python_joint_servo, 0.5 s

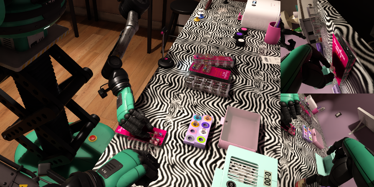R joints -59 116 28 83 26 45 36, 558 -319 115, 48 32 -82, 24 85 47, 40, tips 15 9 125, 15 84 126, 6 43 74, -10 40 66, -22 40 60. L joints 60 21 -94 100 -11 -45 8, 488 -120 31, 84 2 -54, -3 100 0, 5, tips 15 -32 124, 15 -62 126, 6 -43 74, -9 -40 66, -21 -39 59. Torso joints 230. Camera 658 -595 614, -28 70 -66, 93 37 0
right.servo_j([-1.022, 2.017, 0.482, 1.452, 0.452, 0.779, 0.622])
right.gripper.move(0.040)
right.move_thumb(0.015, 0.009, 0.125)
right.move_index(0.015, 0.084, 0.126)
right.move_middle(0.006, 0.043, 0.074)
right.move_ring(-0.010, 0.040, 0.066)
right.move_little(-0.022, 0.040, 0.060)
left.servo_j([1.047, 0.360, -1.633, 1.750, -0.195, -0.779, 0.136])
left.gripper.move(0.005)
left.move_thumb(0.015, -0.032, 0.124)
left.move_index(0.015, -0.062, 0.126)
left.move_middle(0.006, -0.043, 0.074)
left.move_ring(-0.009, -0.040, 0.066)
left.move_little(-0.021, -0.039, 0.059)
torso.move(0.230)

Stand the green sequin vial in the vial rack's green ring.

right.gripper.move(0.039)
right.move_thumb(0.015, 0.008, 0.124)
right.move_little(-0.021, 0.039, 0.059)
left.servo_j([1.029, 0.355, -1.633, 1.727, -0.220, -0.764, 0.146])
left.move_index(0.015, -0.062, 0.125)
left.move_ring(-0.010, -0.040, 0.065)
